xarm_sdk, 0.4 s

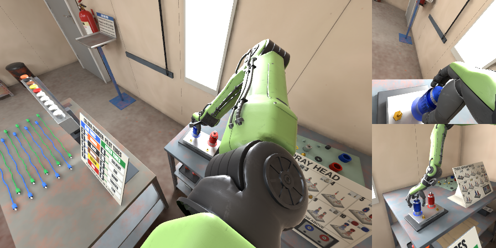R 369 -506 937, 2 1 -100, 78 -63 1, 57, tips 15 10 124, 24 83 126, 6 83 125, -10 40 66. Base. Head -52 50. Camera 98 -61 1587, 39 -51 -77, -79 -61 0
arm.set_servo_cartesian([369.1, -506.1, 937.4, 179.5, -1.4, 51.3])
arm.set_gripper_position(509)
arm.move_thumb(14.7, 10.3, 124.2)
arm.move_index(24.0, 82.9, 125.5)
arm.move_middle(6.4, 82.6, 125.1)
arm.move_ring(-9.7, 40.4, 65.8)
base.move(0.0, 0.0, 0.0)
head.move(-52.1, 50.0)

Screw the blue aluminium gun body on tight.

arm.set_servo_cartesian([367.8, -506.0, 938.4, 180.1, 0.0, 66.3])
arm.move_thumb(14.7, 10.4, 124.2)
arm.move_index(24.0, 82.2, 125.5)
arm.move_middle(6.4, 82.8, 125.1)
arm.move_ring(-9.7, 40.4, 66.0)
